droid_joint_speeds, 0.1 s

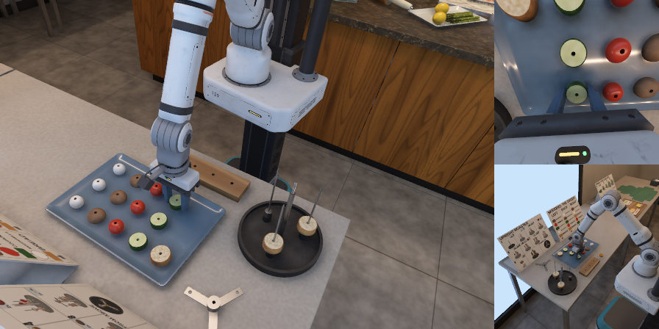R joints -15 43 111 0 26 9, 540 128 20, 0 0 -100, 10 -99 0, 41. Torso joints 522. Base. Camera 931 534 708, -63 -35 -70, -57 82 10

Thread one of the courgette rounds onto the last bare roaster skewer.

[0.00, -0.08, 0.02, 0.00, 0.06, 0.00, 0.66, 0.000, 0.000, 0.000, 0.00]
